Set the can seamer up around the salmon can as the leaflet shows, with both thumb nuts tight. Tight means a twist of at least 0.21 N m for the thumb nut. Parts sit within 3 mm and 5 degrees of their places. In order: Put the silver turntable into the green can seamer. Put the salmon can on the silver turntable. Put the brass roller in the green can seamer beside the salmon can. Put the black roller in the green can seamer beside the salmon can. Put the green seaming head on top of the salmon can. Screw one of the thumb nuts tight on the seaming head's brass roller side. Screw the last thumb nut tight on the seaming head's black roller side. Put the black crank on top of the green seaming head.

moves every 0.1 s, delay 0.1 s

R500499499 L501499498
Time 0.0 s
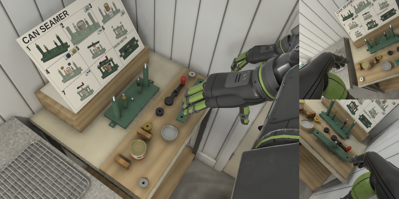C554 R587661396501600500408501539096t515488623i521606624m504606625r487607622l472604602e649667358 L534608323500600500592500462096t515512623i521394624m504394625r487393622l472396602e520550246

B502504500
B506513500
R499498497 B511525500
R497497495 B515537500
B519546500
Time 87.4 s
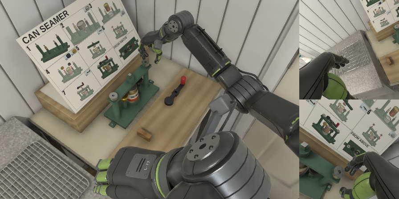C554 R499667426500600500418500557035t515522625i524572625m506571625r490540566l479539560e566637358 L495607285500600500592500461096t515512623i521394624m504394625r487393622l472396602e481549208

R474498482m500502500
R478498472i500501500m500501500
R488499468t504502500
R500499472t506506500
R514499485
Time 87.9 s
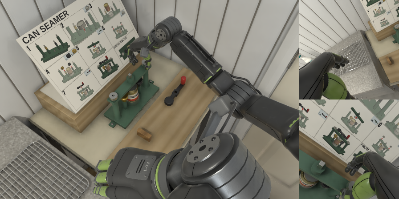C554 R490667414501600501418500557036t515521625i523572625m506572625r490540566l479539560e564643354 L494608284500600500592500462096t515512623i521394624m504394625r487393622l472396602e480549207

R524499499t500501500
R526499514t499500500
R524499526
R517500532m498491499
R506500528m498489498
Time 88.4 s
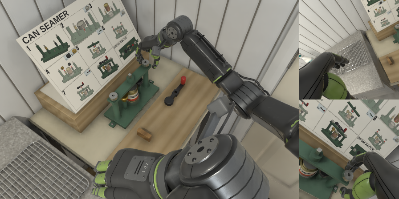C554 R499667422500600500418500557039t515522625i525578626m507574626r490540566l479539560e569641357 L494608284500600500592500462096t515512623i521394624m504394625r487393622l472396602e481549208

R490498514i499492499m500497499
R478497499i500498500m500501500
R474498482
R478498472i500501500
R488499468t504501500
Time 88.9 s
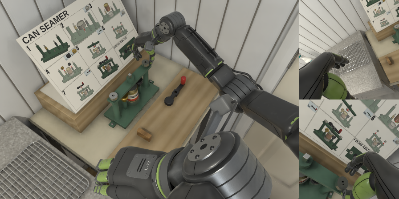C554 R491667420501600500418501557041t510516625i524572626m506572625r490540566l479539560e563639356 L494607285500600500592500461096t515512623i521394624m504394625r487393622l472396602e480549207

R499499471t507506500
R514499484t502502500
R524498499
R526499514
R524499526
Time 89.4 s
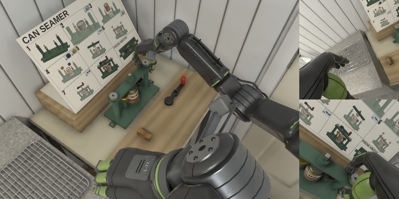C554 R496667414500600501417499556040t516521625i524572625m508580627r490540566l479539560e570644354 L494607284500600500592500462096t515512623i521394624m504394625r487393622l472396602e481549207

R517500532m498491498
R506500528m498489498
R490498514i498492499m500497499
R478497499i500498500m500501500
R475498482
